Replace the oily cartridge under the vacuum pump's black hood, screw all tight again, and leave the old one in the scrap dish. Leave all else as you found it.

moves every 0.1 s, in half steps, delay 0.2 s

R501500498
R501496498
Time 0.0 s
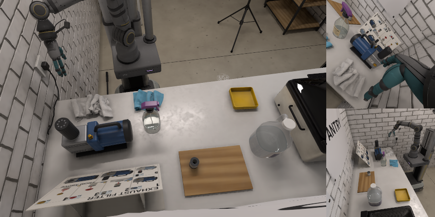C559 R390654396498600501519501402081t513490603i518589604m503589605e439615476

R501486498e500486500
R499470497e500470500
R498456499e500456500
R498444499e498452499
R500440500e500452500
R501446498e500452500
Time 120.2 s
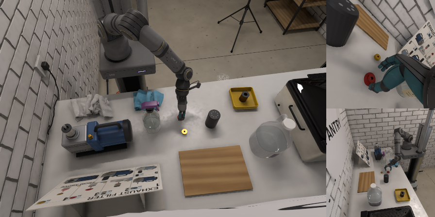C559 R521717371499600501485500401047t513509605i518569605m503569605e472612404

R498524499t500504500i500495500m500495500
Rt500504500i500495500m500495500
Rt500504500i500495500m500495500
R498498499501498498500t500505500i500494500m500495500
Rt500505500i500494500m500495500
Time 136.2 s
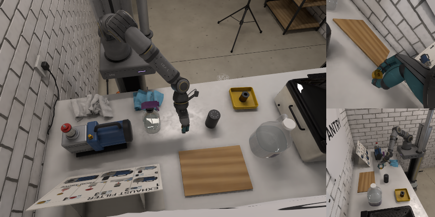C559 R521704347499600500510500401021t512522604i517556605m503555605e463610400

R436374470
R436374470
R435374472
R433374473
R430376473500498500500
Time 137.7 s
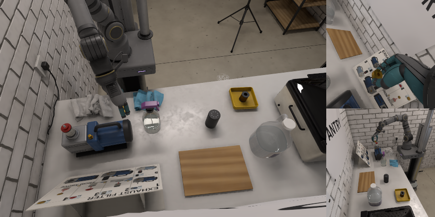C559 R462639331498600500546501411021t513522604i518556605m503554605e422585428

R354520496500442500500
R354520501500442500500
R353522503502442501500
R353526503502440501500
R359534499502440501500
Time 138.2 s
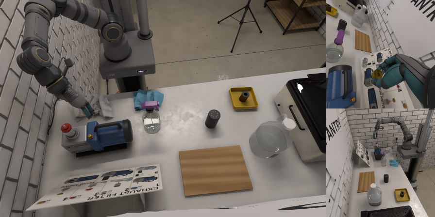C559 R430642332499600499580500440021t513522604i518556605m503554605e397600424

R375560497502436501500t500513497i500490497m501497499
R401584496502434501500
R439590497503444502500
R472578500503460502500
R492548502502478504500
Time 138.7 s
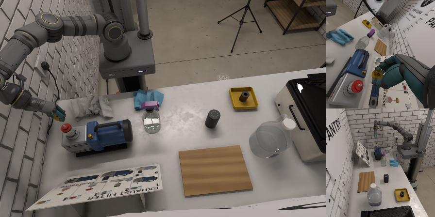C559 R403654332500600498599500486021t512522604i518556605m504554605e391618411

R499522502501490503500t502511497i499492498m500497499
Rt502509498i499494498m500498499
hold
hold
hold
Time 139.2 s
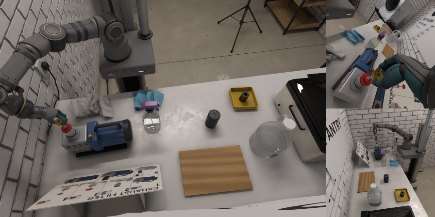C559 R401662333499600499600501500021t513522605i518556605m504555605e392625405

hold
hold
hold
R503500499
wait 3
R503510499
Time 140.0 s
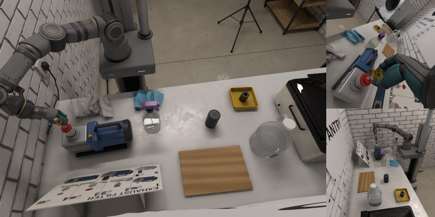C559 R401662332499600499600501499021t513522605i518556605m504555605e392625405

R504522500497500501500
R503530499
R502526501
R502516501
hold
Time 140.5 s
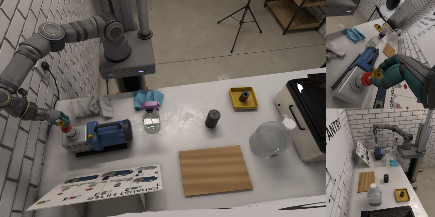C559 R401666332499600498600501499021t513522605i518556605m504555605e391625406

hold
R500500500
hold
hold
R498498499
R496496500
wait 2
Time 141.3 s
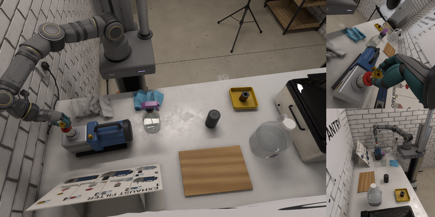C559 R401668332499600498600501499021t513522605i518556605m504555605e391626407

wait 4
R503502499
R503506499e497508498
R503510499e496512500
hold
hold
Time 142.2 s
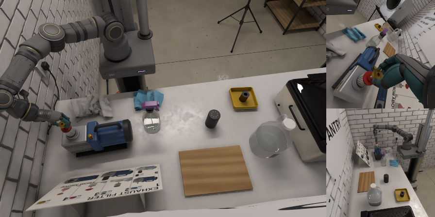C559 R401668332499600498600501499021t513522605i518556605m504555605e391626407

Rt502511497i499492498
Rt502513497i499491498m500497499
hold
hold
R500498500
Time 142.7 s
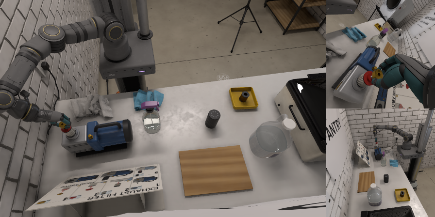C559 R401669332499600497600501499021t513522604i518556605m504555605e390627407

R500494500
R499492502
R499494502t502511497i500492498m500498499
Rt501509498
Ri500493498
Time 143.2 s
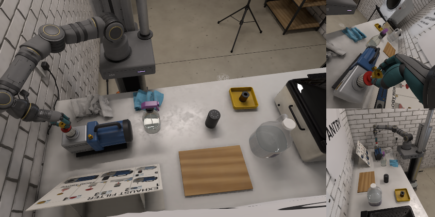C559 R401668332499600498600501499021t513522604i517557605m504555605e390627407

R500500500
Rm500499500
hold
hold
R500500500
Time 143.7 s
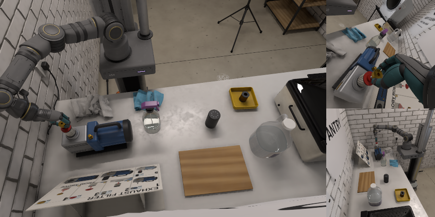C559 R401668333499600498600501499021t513522605i518557605m503555605e390627407

R498502499
R498506499
R500508500
hold
hold
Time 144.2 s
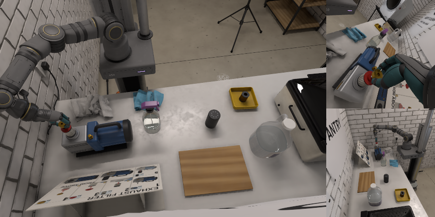C559 R401668333499600498600501499022t513522605i518557605m503555605e390627407

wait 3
R501502498
R501506498
R501508498
R501506498
R501504498
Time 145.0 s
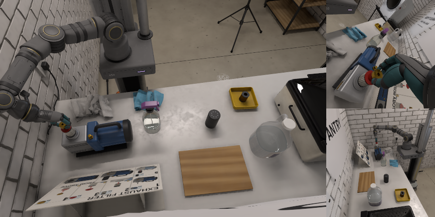C559 R401669333499600498600501499022t513522605i518557605m503555605e390628407

hold
hold
Rt500511497i499492498m500498499
Rt500513497i499491498m500497499
Rt500513496
Ri500490497
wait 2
R498500499502544501500
R497500501502590501500
R496500502500620500500
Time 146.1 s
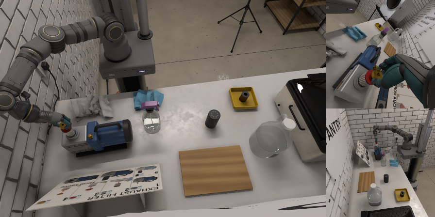C559 R401670332499600498600501498021t513522604i518556605m503554605e390628407

R496502502498626499500
R497500501498626499500e511406592
R497500501498624499500
R497500501498614499500
R499500502500600500500
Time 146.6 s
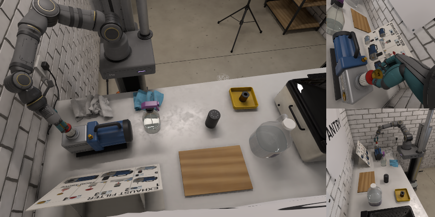C559 R399670332497600501560502420020t512522604i519556605m503554605e385613427

R499500502500584500500
R500500500500574500500
R500500500500568500500t504513497
R500500500500566500500
R500498500500566500500
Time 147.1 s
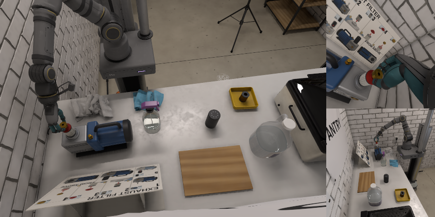C559 R398671333498600502491502400020t511523604i519556605m503554605e405592430

R500500500500570500500
R500500500501580503500
R502500501501590503500e544504468
R503500499501604503500
R503500499501616503500
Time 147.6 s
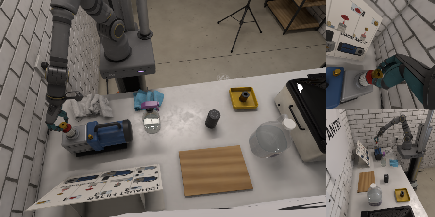C559 R397671334500600503439502421020t512523604i519557605m503554605e424586424

R504502500501624503500
R504502500502628501500
R504502500502628501500
R503502499502628501500
R503502499503628499500
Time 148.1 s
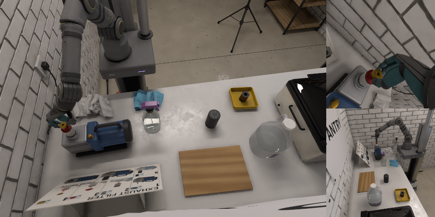C559 R398670336502600501400502501020t512523604i519557605m503554605e429592411

R501504498503620499500t503510498i498492498m500499500
R501504498503582499500t501503500i499497500
Rt500499500i500501500m500501500
Ri501501500m500501500
R500504500501494498500t501498500i501502500m500502500
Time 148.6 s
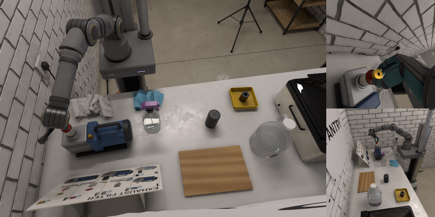C559 R399670336502600500435501576021t512522604i518557605m503554605e429610394

R500502500501456498500t501498500i500502500m500503500e498462527
R502500501500414500500t501494500i500506500m500508500
R501496503500386500500t501494500i499506500m501510500
R501496503500376500500i499504500m500507500
R499496502500376500500m500503500
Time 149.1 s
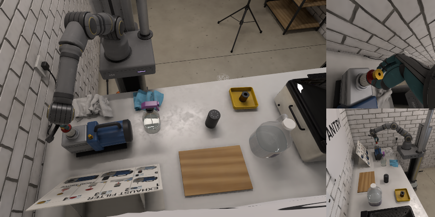C559 R399671336502600501414501552031t512518604i519562605m503560605e429606397

R497498501500376500500
R498498499500376500500
R499498497498376499500
R499496497498382499500
R499496497498390499500
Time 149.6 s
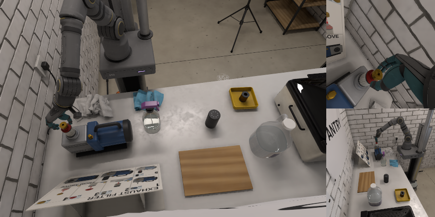C559 R397670334500600503410501457038t513514604i518564605m503565605e429589415

R497498498498398499500e437498537
R495500497498404499500
R493500496499406497500
R495498497499408497500
R497494498499402495500
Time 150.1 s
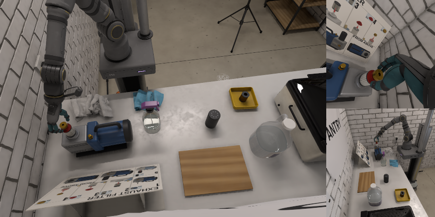C559 R398671333498600503472502404038t513514604i518564605m503565605e419586426

R498496499499396495500
R497496498499386495500
R498500499499380497500
R498500499500378496500
R500502500502376497500
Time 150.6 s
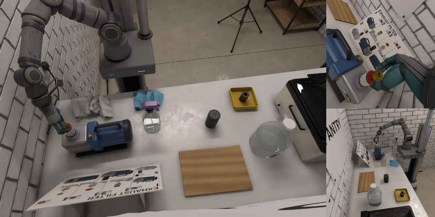C559 R399670332497600500551502414038t513514604i518564605m503565605e391603431

R500502500502376497500
R501500498502378497500t500502500i500498500m500499500
R501500498504412498500t500506500i500495500m500495500
R502502501504454498500i500495500
Ri500495500m500495500
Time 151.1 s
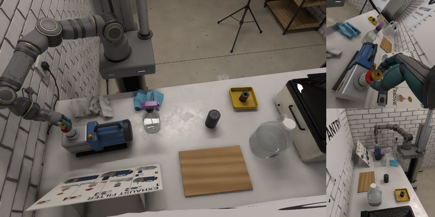C559 R400670333499600497600501493036t513515604i518564605m503565605e387624412

Rt500504500i500495500m500495500
Rt500504500i500495500m500495500
Rt500504500i500497500m500495500
Rt500499500i500500499m500495500
Rm500495500
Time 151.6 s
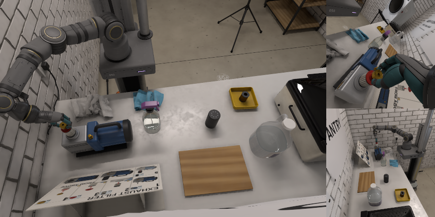C559 R401670333500600498600501505024t513521605i518557606m503557605e391628405

Rt500506499i500495499m500499499
R500500500500504500500t501511498i500492499m501499499
R498500499499538502500i500493499e470486540
R500500500499582502500t501511497i500493498m500498499
R500500500500616500500m500497499
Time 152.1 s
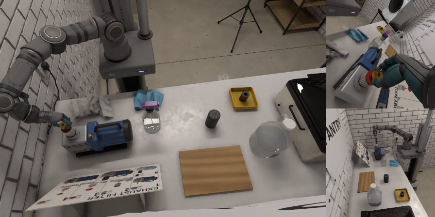C559 R401670333499600499600501503022t513521605i518556605m503555605e391628405

R500500500501630498500t501512497i499491498
R500500500499630497500t501513497m500496499
R499498502498628499500t502514496i499490497
R498498499498618499500
R498498499498604499500
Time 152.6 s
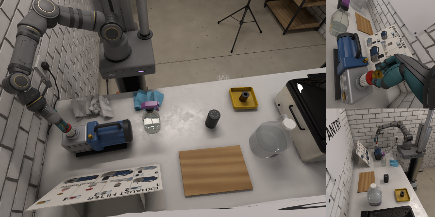C559 R399670332498600500564502424021t512522604i519556605m503555605e385613426

R498498499498588499500
R500498500500576500500
R501498498500570500500
R501498498500566500500
R500498500499566502500
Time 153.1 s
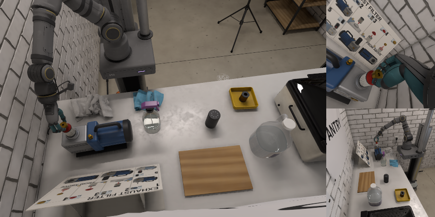C559 R398670333499600501495501400020t513522604i519556605m503555605e405592430

R500498500500568500500e575484479
R500498500502574501500
R500498500502584501500
R500498500501598503500
R500500500501612503500
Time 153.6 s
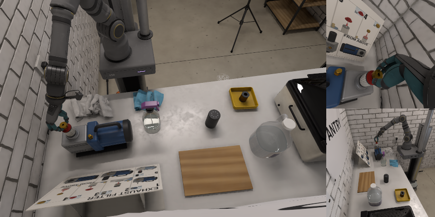C559 R398670333501600502444502417020t512522604i519556605m503555605e424586425

R500500500501624503500
R502500501501630503500e509548420
R502500501502632501500
R502502501502632501500
R500502500503632499500t503513497i498490497m501496498
